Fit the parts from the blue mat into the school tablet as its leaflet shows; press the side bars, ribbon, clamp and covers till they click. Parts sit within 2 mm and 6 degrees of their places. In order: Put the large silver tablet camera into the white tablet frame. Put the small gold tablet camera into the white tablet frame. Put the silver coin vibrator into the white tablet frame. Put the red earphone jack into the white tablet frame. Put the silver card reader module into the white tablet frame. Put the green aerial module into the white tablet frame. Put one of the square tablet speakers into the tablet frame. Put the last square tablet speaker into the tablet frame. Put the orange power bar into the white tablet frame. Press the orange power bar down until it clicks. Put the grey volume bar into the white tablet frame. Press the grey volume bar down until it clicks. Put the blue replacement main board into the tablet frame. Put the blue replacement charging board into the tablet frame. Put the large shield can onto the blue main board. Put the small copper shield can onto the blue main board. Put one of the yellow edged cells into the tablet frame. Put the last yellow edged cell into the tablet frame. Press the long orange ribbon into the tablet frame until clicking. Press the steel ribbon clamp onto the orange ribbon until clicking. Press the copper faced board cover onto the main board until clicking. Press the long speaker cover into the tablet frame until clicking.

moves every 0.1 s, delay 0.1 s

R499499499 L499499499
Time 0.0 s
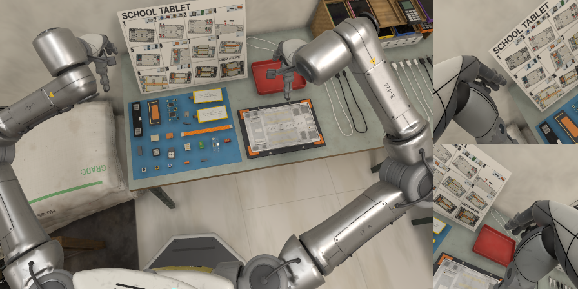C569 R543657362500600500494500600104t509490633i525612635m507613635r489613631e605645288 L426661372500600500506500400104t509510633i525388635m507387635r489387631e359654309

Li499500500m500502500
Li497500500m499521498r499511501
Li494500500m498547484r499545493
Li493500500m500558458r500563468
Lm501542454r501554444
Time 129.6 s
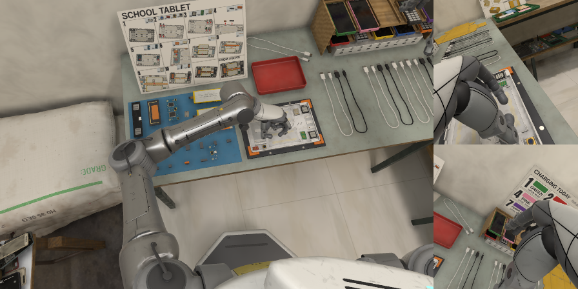C569 R609619366500600500494500600104t509490633i525612635m507613635r489613631e671607292 L546722345519594470403514481007t517467622i518432624m506453579r489457572e442681309

L448499486500501502500
L448498487501501502500
L449499486501500502500
L449500486500500502500
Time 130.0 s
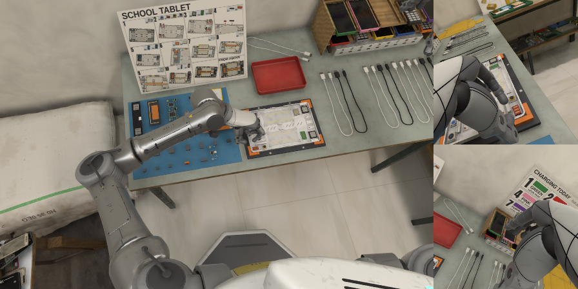C569 R609619366500600500494500600104t509490633i525612635m507613635r489613631e671607292 L524721340517595472403512481007t517466622i518432624m507453580r489456571e423678299

L449500486500501502500
L448500487501501502500
L448500487501501502500
L449501487501500502500e473482473
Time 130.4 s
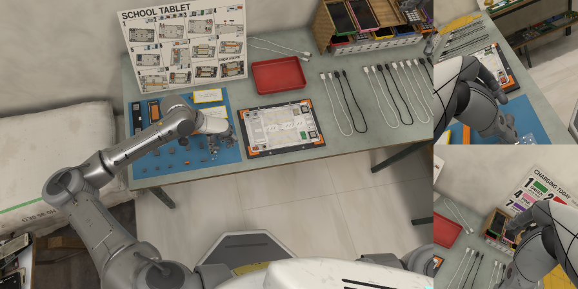C569 R609619366500600500494500600104t509490633i525612635m507613635r489613631e671607292 L501722335514596474402509481007t517466622i518432624m507453580r489456571e408673287

L451502487501500502500
L454502487501501502500
L461503489500501502500
L469504492500500502500
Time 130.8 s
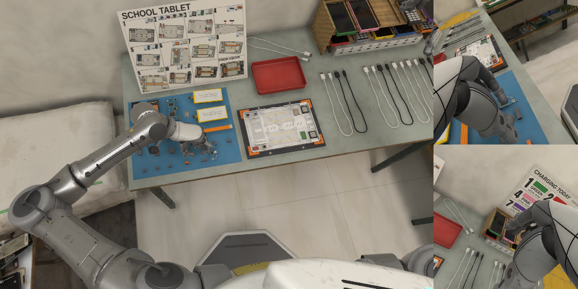C569 R609619366500600500494500600104t509490633i525612635m507613635r489613631e671607292 L480723330512596476402507482007t517466622i518432624m507453580r489456571e396666274

L479505495501500502500
L487504496
L494502497
hold
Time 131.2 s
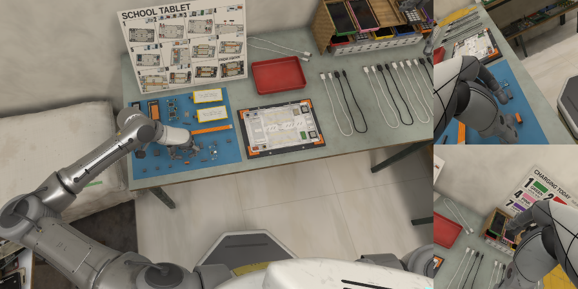C569 R609619366500600500494500600104t509490633i525612635m507613635r489613631e671607292 L472725328510597477402506482007t517466622i518432624m507453580r489456571e392663268

hold
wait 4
L501500500
hold
L501499499
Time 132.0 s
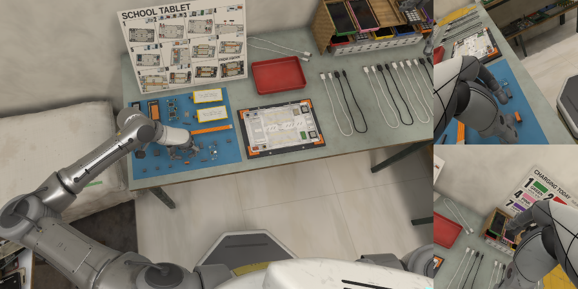C569 R609619366500600500494500600104t509490633i525612635m507613635r489613631e671607292 L472725328510597477402506482007t517466622i518432624m507453580r489456571e392663268

hold
hold
L501506496
L502512494
L502513494
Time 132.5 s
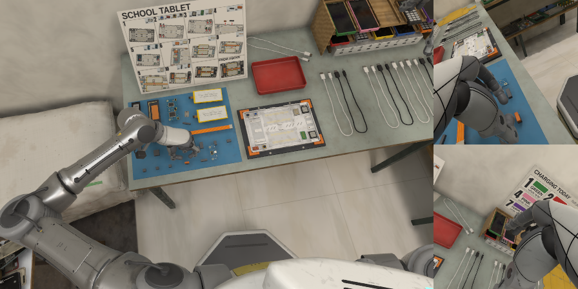C569 R609619366500600500494500600104t509490633i525612635m507613635r489613631e671607292 L472726328510597477402506482007t517466622i518432624m507453580r489456571e392663268

L501511496
L500508497
L500505498
L500502499
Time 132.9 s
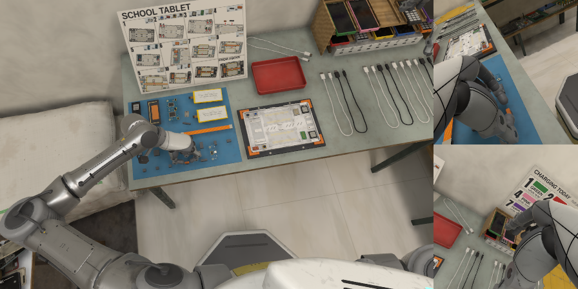C569 R609619366500600500494500600104t509490633i525612635m507613635r489613631e671607292 L473731326510597477402506482007t517466622i518432624m507453580r489456571e393666267

hold
Lt500498500i500502500
Lt501495500i501506500
hold
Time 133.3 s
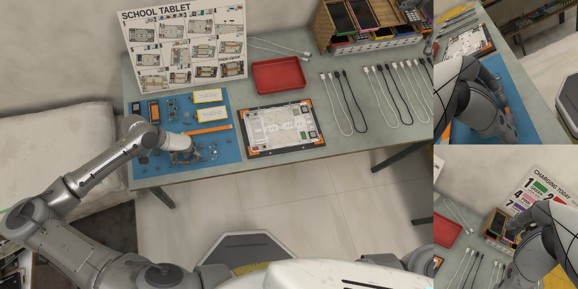C569 R609619366500600500494500600104t509490633i525612635m507613635r489613631e671607292 L473732326510597477402506482006t517466622i518433624m507453580r489456571e393667267

Lt501495500i501506500
Lt500499500i500502499
Lt500496498i500504497m500500498r500500498
Lt500495498i500505497m500500496r500500497
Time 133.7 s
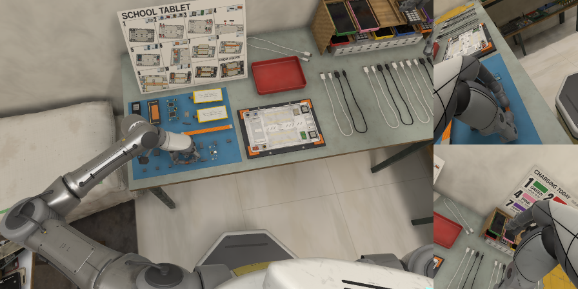C569 R609619366500600500494500600104t509490633i525612635m507613635r489613631e671607292 L473732326510597477402506482001t517463623i519437624m507453580r489456571e393667267

Lt501494498i501506498r500500497
Li501505498m500500496r500500497
Lt501496499i501504499m500500497r500500497
Lm500500497r500499497
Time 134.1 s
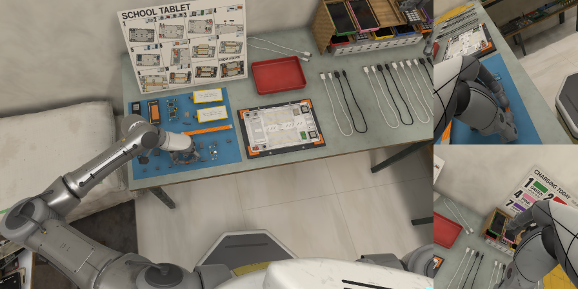C569 R609619366500600500494500600104t509490633i525612635m507613635r489613631e671607292 L473732326510597477402506482001t517463622i519437624m507453575r489456567e393667267

Lm500499498
L500498499
L500496499
L500493499
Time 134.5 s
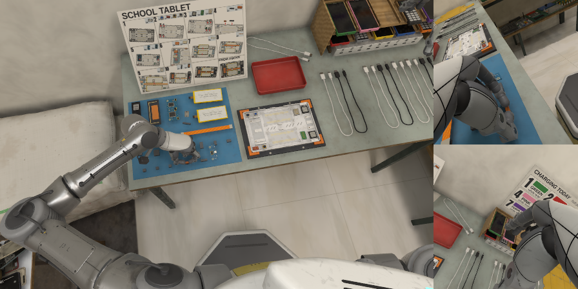C569 R609619366500600500494500600104t509490633i525612635m507613635r489613631e671607292 L473732326510597477402506482002t517463623i519437625m507452573r489455565e393666267

L500491499
L500490499
L500491499
L500494499
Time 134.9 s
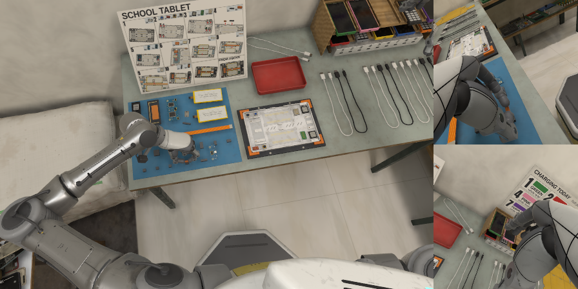C569 R609619366500600500494500600104t509490633i525612635m507613635r489613631e671607292 L473728326510597477402506482002t517463623i519437625m507452573r489455565e392665267

hold
hold
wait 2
L506496504500499501500
L514494510
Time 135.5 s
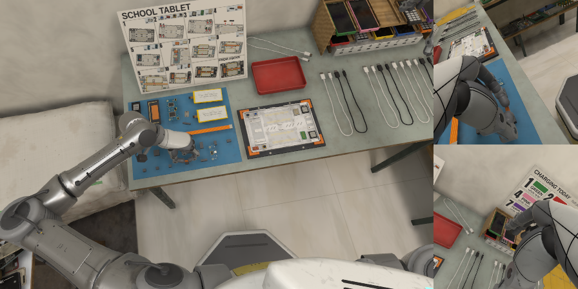C569 R609619366500600500494500600104t509490633i525612635m507613635r489613631e671607292 L473727326510597477402506482002t517463623i519437625m507452573r489455565e392664267

L524493516500500501500
L531494522500500501500
L537494526500500502500
L540495528500499502500e529508540
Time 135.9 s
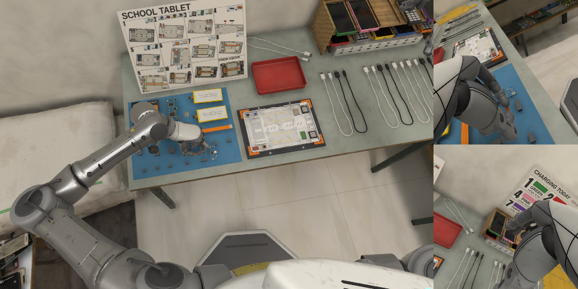C569 R609619366500600500494500600104t509490633i525612635m507613635r489613631e671607292 L483725333508597477402504482002t517463623i519437625m507452573r489455565e398667276

L542495528500499501500
L541496529i500504498
L541497529501499501500t500495498i500505497
L541497528501499502500m500500499r500499499
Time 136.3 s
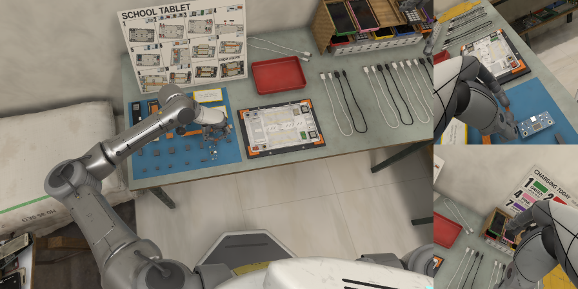C569 R609619366500600500494500600104t509490633i525612635m507613635r489613631e671607292 L501723346506597475402502481002t517463623i519437625m507452573r489455565e412671293

L541497529t500494498i501506497m500500498r500499498
L541499529501500501500
L541500529500499501500m500500498r500500498
L540500529500499501500
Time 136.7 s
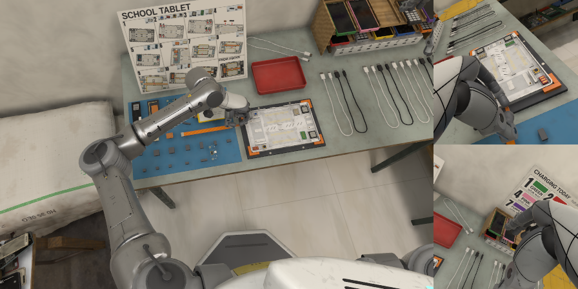C569 R609619366500600500494500600104t509490633i525612635m507613635r489613631e671607292 L519723359504597475402499481002t517463623i519437624m507452571r489454563e430672307

L539501528501499501500
L537502527502499501500
L532504523501499501500
L525506518501500501500
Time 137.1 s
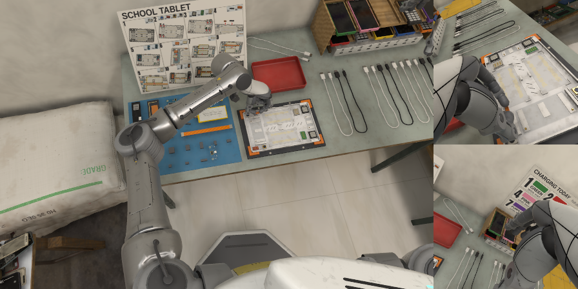C569 R609619366500600500494500600104t509490633i525612635m507613635r489613631e671607292 L537724371502596474402497480002t517463623i519437624m507452570r489455562e451670317

L516507512501500501500
L509508507
L503506503
Li501505498
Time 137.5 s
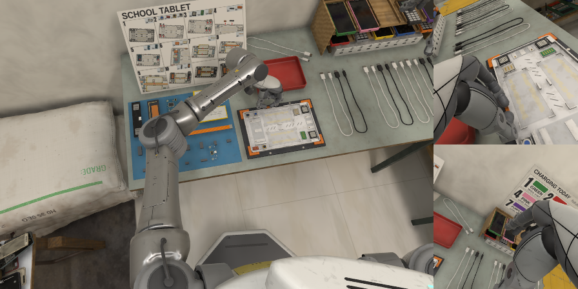C569 R609619366500600500494500600104t509490633i525612635m507613635r489613631e671607292 L546727377501596473402495480002t517463623i519437624m507452570r489455562e465669321

L499500499501499500500t500496499i501504498m500500501r500500501
Lt500496499m500500502r500500502
L500499498501500500500t500496499
Lm500500502r500501502
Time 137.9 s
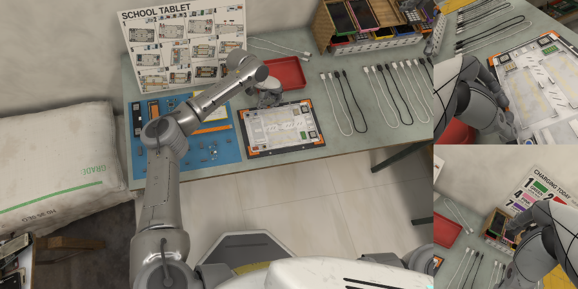C569 R609619366500600500494500600104t509490633i525612635m507613635r489613631e671607292 L546728378501597474402495479002t517463623i519437624m507452571r489455563e465670321

L499499499
hold
hold
hold
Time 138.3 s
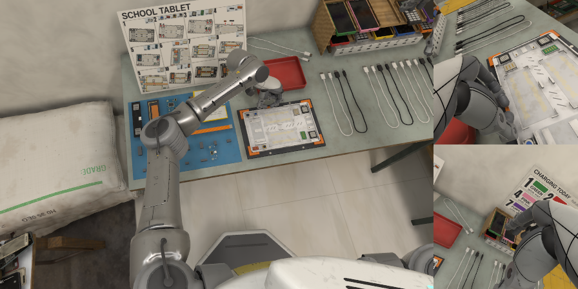C569 R609619366500600500494500600104t509490633i525612635m507613635r489613631e671607292 L546728378501597475402495479002t517463623i519437624m507452573r489456565e465670321

hold
hold
L498498498
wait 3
L499500499499500500500
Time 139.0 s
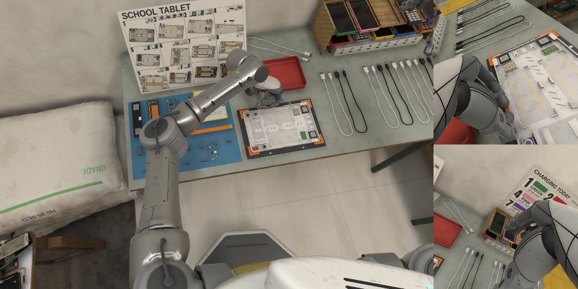C569 R609619366500600500494500600104t509490633i525612635m507613635r489613631e671607292 L546728377501597475402495479002t517463623i519437624m507452573r489456565e464670321

L499502499499499500500
L499503498
L500503498
L500502499e504498502
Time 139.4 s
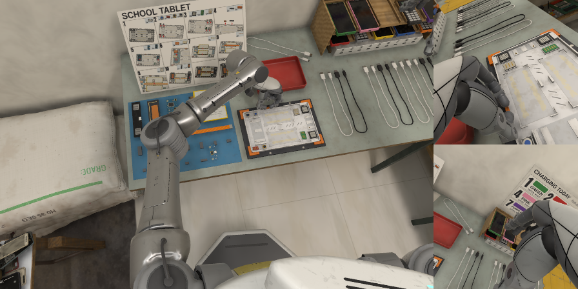C569 R609619366500600500494500600104t509490633i525612635m507613635r489613631e671607292 L546729377501597474403495478002t517463623i519437624m507452573r489456565e465670320

L500501499500500499500
L498500499501500494500
L497500498502500490500
L497501498502500492500
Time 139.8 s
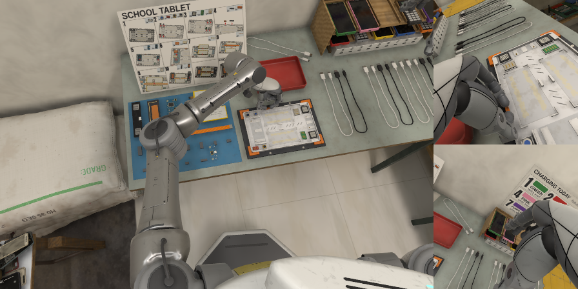C569 R609619366500600500494500600104t509490633i525612635m507613635r489613631e671607292 L546730378506597475402501478002t517463623i519437624m507452573r489456565e464671320

hold
L499501499
L500502499
hold
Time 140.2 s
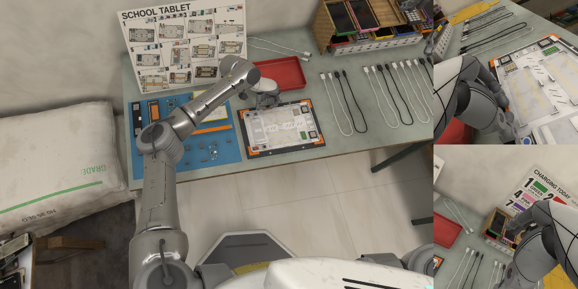C569 R609619366500600500494500600104t509490633i525612635m507613635r489613631e671607292 L546730378511596476402506479002t517463622i519437624m507452573r489456565e461674319

hold
Lt500495498
Lt500495498
L499501498t500495498i500505498m500500499r500499499
Lt500494498m500500498r500499498
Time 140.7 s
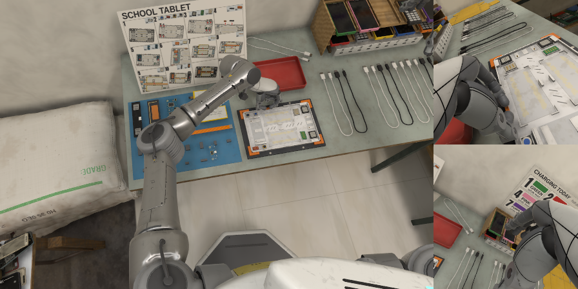C569 R609619366500600500494500600104t509490633i525612635m507613635r489613631e671607292 L546730378511596476402506479002t518463622i519437624m507452573r489456565e462674319

Lt500495499
Lt500498500i500501500m500500501r500501500
Lt500501500i501500500r500501502
Li500499500
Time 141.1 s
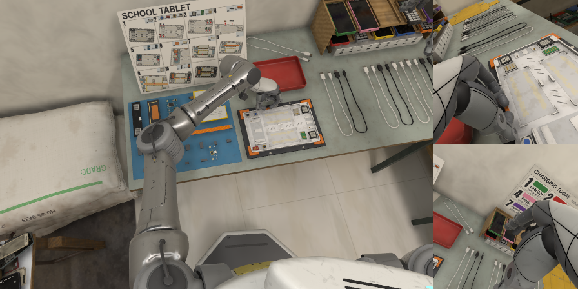C569 R609619366500600500494500600104t509490633i525612635m507613635r489613631e671607292 L546730378511596476402506479002t517463622i519437624m507452571r489455563e462674319

Lt500502500i500498500r500500501
L499501498
Lt500503500i500497500
hold
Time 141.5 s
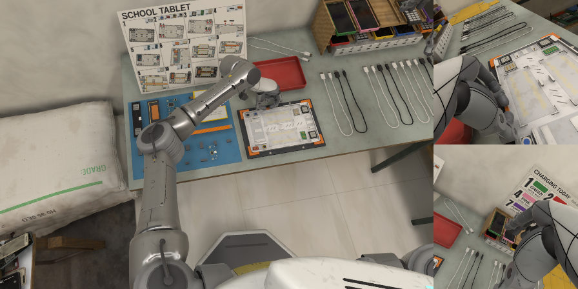C569 R609619366500600500494500600104t509490633i525612635m507613635r489613631e671607292 L546731378511596476402506479002t517463622i519436624m507452573r489456565e462674319

Lt499503501
L499497498t499503501i499498501
L499495498t499501501i499500500m499501507r500501506
L499495499t501496500i500505500
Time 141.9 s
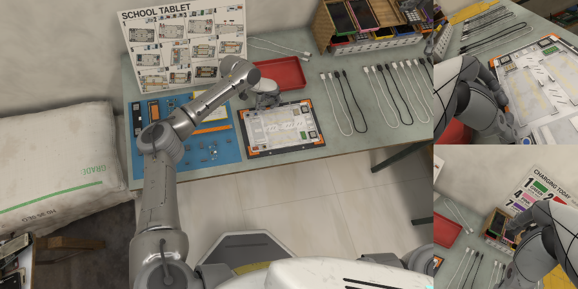C569 R609619366500600500494500600104t509490633i525612635m507613635r489613631e671607292 L546730377511596476402506479006t517465622i519434624m507452573r489456565e461674319

hold
Lt501495500i501505500m500499502r500500502
Lt501496500i501505500
Lt501496500i501505500
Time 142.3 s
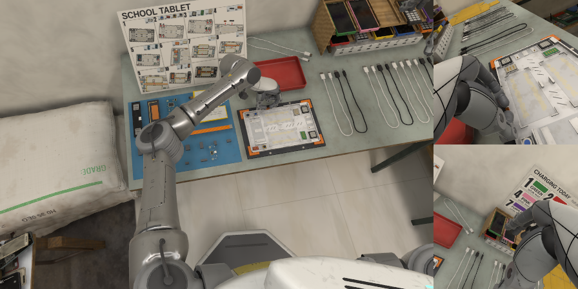C569 R609619366500600500494500600104t509490633i525612635m507613635r489613631e671607292 L546729377511596476402506478000t518462622i519438624m506454579r489457571e461673319

Lt501496501i500505500
Lt501496500i500504499
Lt500499500i500501500
Lt501497499i501504498m500500499r500500499
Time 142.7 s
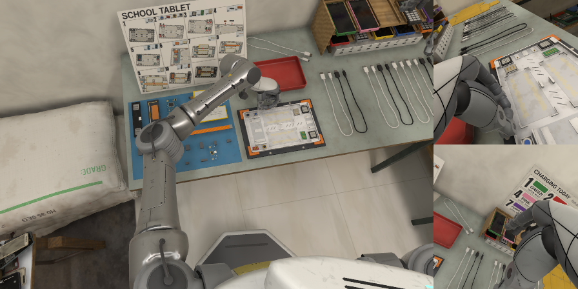C569 R609619366500600500494500600104t509490633i525612635m507613635r489613631e671607292 L546729377511596476402506479000t518457623i519443624m507453580r489457571e461673319

Lt500495498i501506497m500500496r500500497
L499500499
L499502499m500500497r500500497
L499503498m500500497r500500497
L499503498m500500497r500500497
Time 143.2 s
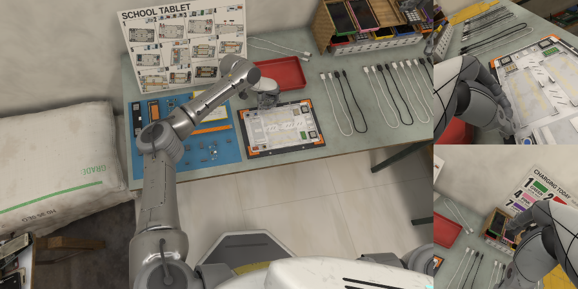C569 R609619366500600500494500600104t509490633i525612635m507613635r489613631e671607292 L546730378511596476402506479000t519456622i520444623m507453576r489457568e461674319

Lt500497499i500503499m500500497r500500497
Lt500496499i500504499m500500497r500499498
Li501504498r500499498
Lt501495499m500499498r500499498
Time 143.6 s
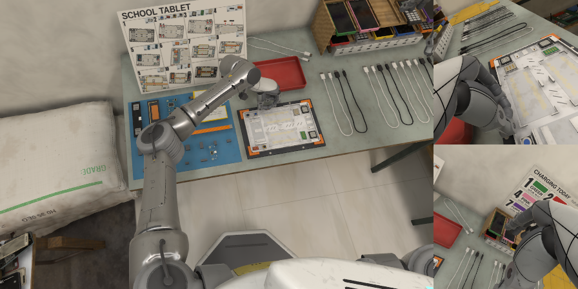C569 R609619366500600500494500600104t509490633i525612635m507613635r489613631e671607292 L546730378511596476402506479000t519457622i520445623m507453572r489456564e462674319

Lr500499498
hold
Lm500500499r500499499
L499499498t500499499i500501499m500501501r500500502
L499496498t499505500i499494500m500502504r500501506
L499492499t498509500i498490500m500503507
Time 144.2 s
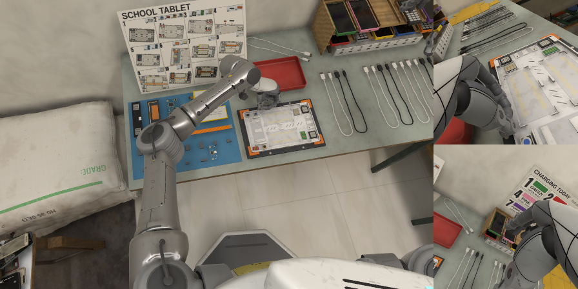C569 R609619366500600500494500600104t509490633i525612635m507613635r489613631e671607292 L546730377511596476402506479000t519456622i520444623m507452570r489455562e461674319

L498488501i499490501m500500508r500501506
L497488502i499494501r500501504
L496489503
L496492503
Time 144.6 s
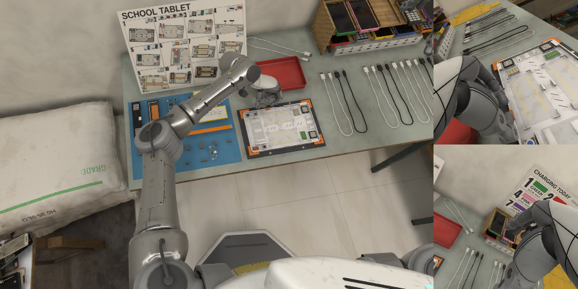C569 R609619366500600500494500600104t509490633i525612635m507613635r489613631e671607292 L546726378511596476403506478005t517465622i519434624m507453579r489456570e461672319

L498495501m500500501
hold
hold
hold
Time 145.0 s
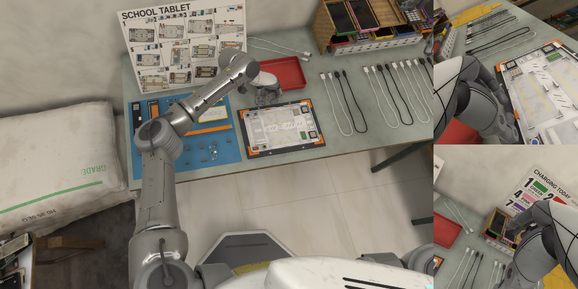C569 R609619366500600500494500600104t509490633i525612635m507613635r489613631e671607292 L545724379511596476402506479006t517465622i518433624m507453580r489457571e461671320

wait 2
L490497497500502500500t499503500i499497500
L479495494500503500500t499506500i499494499
L465494492500505500500
L455495490500507500500i500497500e473495494
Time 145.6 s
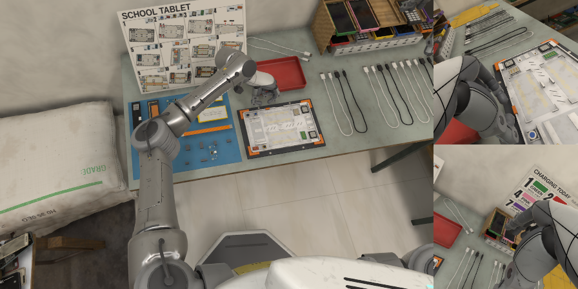C569 R609619366500600500494500600104t509490633i525612635m507613635r489613631e671607292 L541724379510596476402505481010t517468622i518430624m507453580r489457571e457671319

L448497488500507500500e469495492
L445498488500507500500
L444498488500507501500
L444500488499507501500
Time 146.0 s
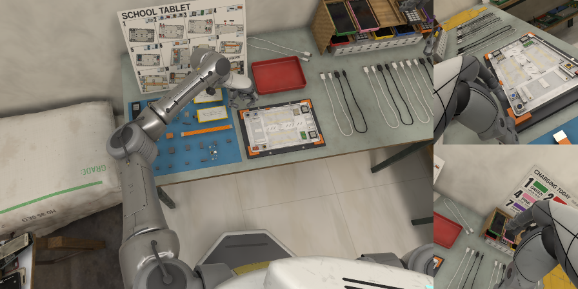C569 R609619366500600500494500600104t509490633i525612635m507613635r489613631e671607292 L519722375508597476401506491015t516471622i518427624m507453580r489457571e442670315

L445500488499507500500
L444501488499507500500
L445502488500508501500e479492490
L448504488500508501500
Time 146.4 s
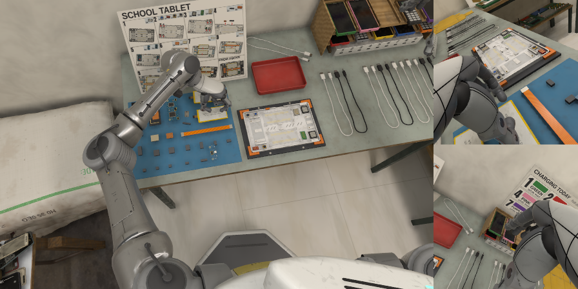C569 R609619366500600500494500600104t509490633i525612635m507613635r489613631e671607291 L495723370505597476400505501015t516471622i518427624m507453580r489457571e429669308

L455504490500507501500
L463505492499507501500
L475506494499505501500
L486505496500503500500
